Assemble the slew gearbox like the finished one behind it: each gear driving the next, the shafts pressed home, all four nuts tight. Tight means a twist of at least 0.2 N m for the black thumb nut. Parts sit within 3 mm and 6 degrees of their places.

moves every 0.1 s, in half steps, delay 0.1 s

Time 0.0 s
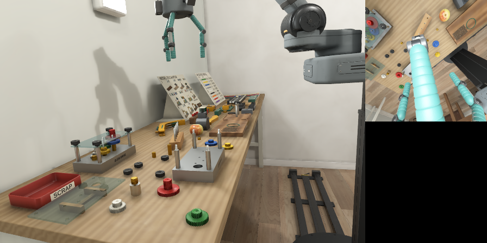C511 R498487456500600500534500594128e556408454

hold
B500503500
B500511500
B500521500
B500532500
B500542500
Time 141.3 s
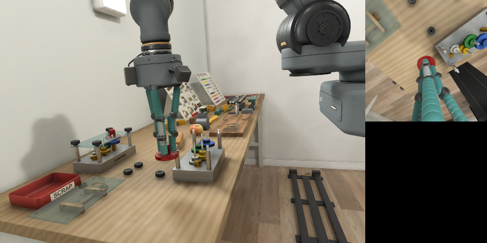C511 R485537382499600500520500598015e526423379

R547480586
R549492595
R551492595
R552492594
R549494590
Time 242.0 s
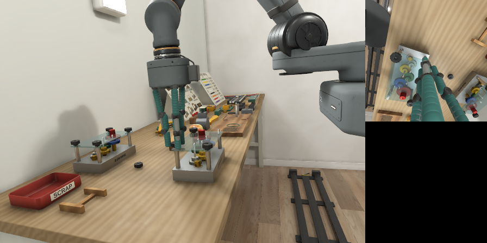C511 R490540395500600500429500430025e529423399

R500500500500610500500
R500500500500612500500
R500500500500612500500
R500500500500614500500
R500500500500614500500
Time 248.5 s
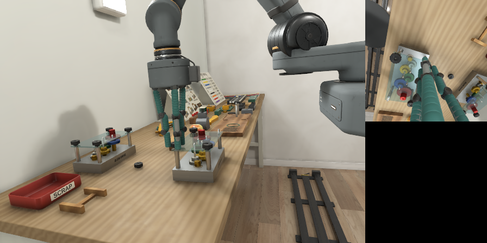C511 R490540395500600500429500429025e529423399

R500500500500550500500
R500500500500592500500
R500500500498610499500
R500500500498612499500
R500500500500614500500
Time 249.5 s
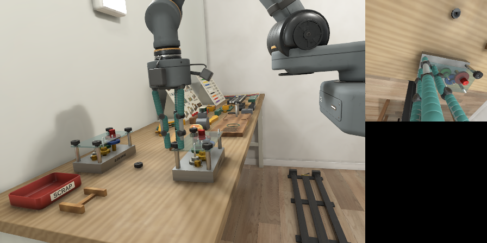C511 R490540395500600500447500585025e528422395

R500500500500612500500e495498484
R500500500500614500500
R500500500500614500500
R500500500500614500500
R500500500500614500500
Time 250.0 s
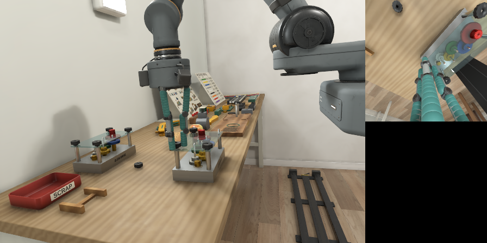C511 R490540395500600500551500586025e527422392

R500500500500614500500
R500500500500612500500
R500500500500612500500
R500500500500614500500
R500500500500614500500
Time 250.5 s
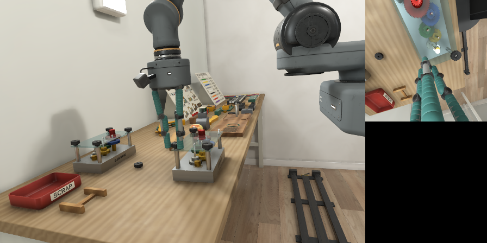C511 R490541395500600500600500495025e527422388

R500500500500614500500
R500500500500614500500
R500500500500612500500
R500500500500612500500
R500500500500614500500
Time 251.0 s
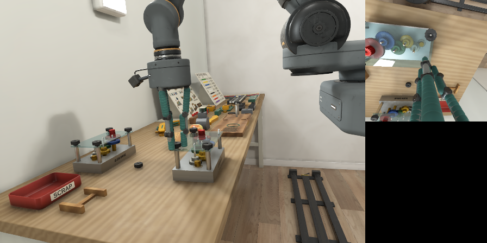C511 R490541395500600500541500409025e527423385

R500500500500606500500
R500500500500564500500
R500500500500522500500
hold
hold
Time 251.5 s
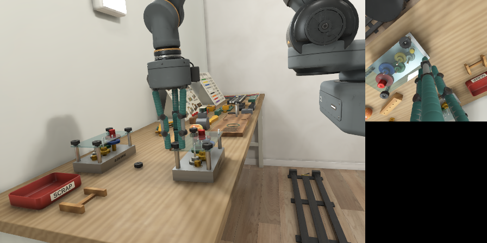C511 R490541395500600500480500402025e527423383

R500500500500500500510
R500500500500500500507
hold
hold
R500500500500492500500
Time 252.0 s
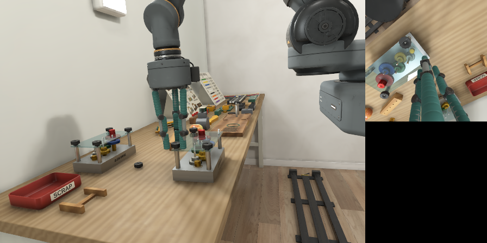C511 R490541395500600500480500402032e527423383

R500500500500452500500
R500500500500408500500
R500500500500388500500
R500500500500386500500
R500500500498386499500
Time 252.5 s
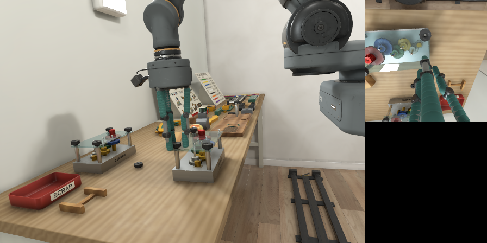C511 R490541395500600500548500412032e527423385

R500500500498386499500
R499500502500388500500
R500500500499388502500
R500500500497386501500
R500500500498386499500
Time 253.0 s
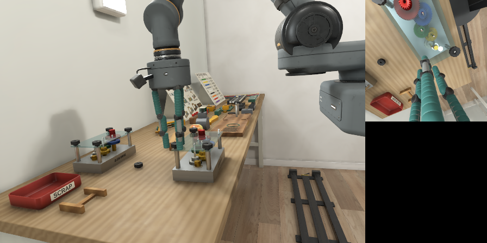C511 R490541395500600500600500502032e527422388

R500500500500388500500
R500500500500388500500
R502500501498386499500
R500500500498386499500
R500500500498386499500
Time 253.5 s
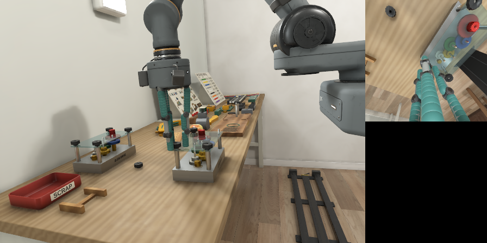C511 R490541395500600500544500590032e527422391

R500500500498386499500
R500500500499388502500
R500500500499388502500
R500500500498386499500
R499500502498386499500
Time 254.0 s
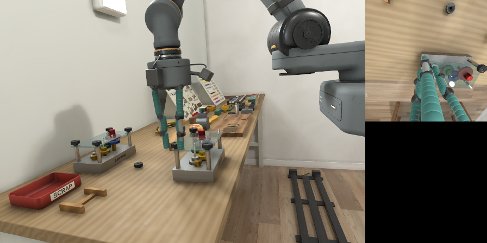C511 R490540395500600500440500580032e528422394

R500500500500388500500
R500500500500388500500
R500500500500386500500
R500500500500386500500
R500500500500386500500
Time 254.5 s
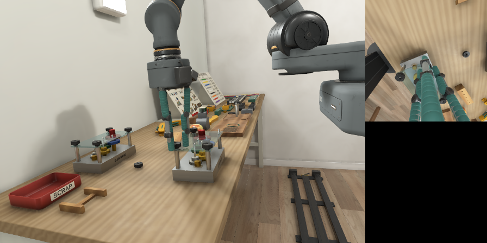C511 R490541395500600500401500484032e528423397

R500500500498396499487
R500500500498436499500
hold
hold
R500500500500500500500
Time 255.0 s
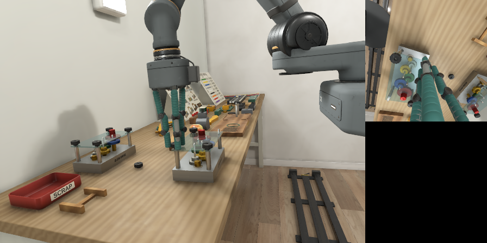C511 R490541395500600500429500430026e529423399

hold
R500500500500508500492
R500500500500550500500
R500500500500592500500
R500500500500610500500
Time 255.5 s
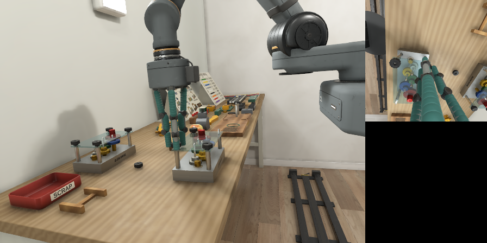C511 R490541395500600500413500451025e529423398

R500500500500614500500
R500500500500614500500
R500500500500612500500
R500500500500612500500
R500500500501614498500
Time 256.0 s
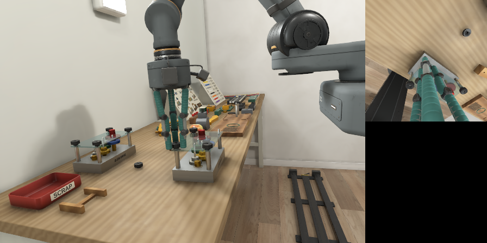C511 R490541395500600499416500554025e528422396

R500500500501614498500
R500500500500614500500
R500500500500614500500
R500500500501614498500
R500500500501612498500
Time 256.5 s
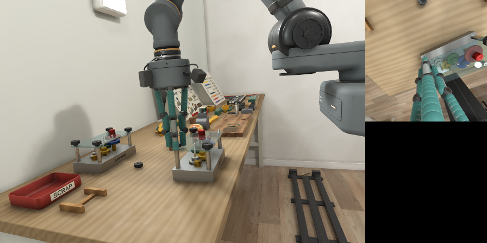C511 R490541395500600499509501600025e527422394

R500500500502614501500
R500500500502614501500
R500500500500612500500
R500500500500612500500
R500500500501614498500
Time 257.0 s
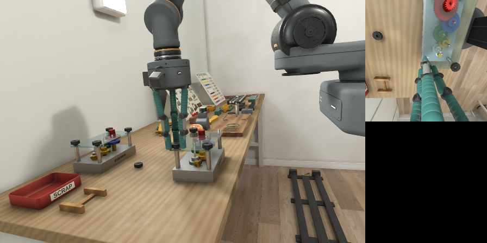C511 R490541395500600500596500527025e527422390

R500500500501614498500
R500500500500614500500
R500500500500614500500
R500500500501614498500
R500500500501614498500
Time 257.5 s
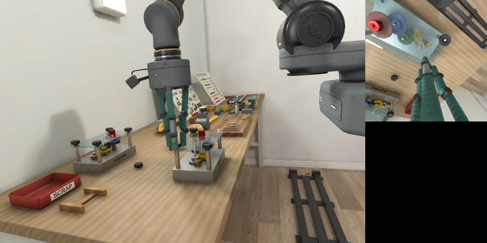C511 R490541395500600500568500427025e527423386

R500500500500612500500
R500500500500612500500
R500500500501606498500
R500500500501566498500
hold
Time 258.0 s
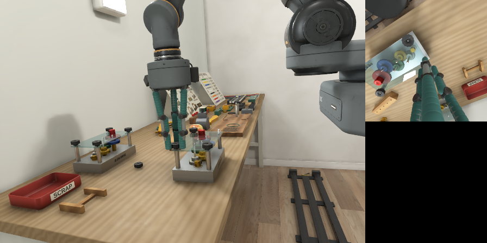C511 R490541395500600500482500402025e527423384

R500500500500502500500
hold
hold
R500500500500500500510
R500500500500500500507
hold
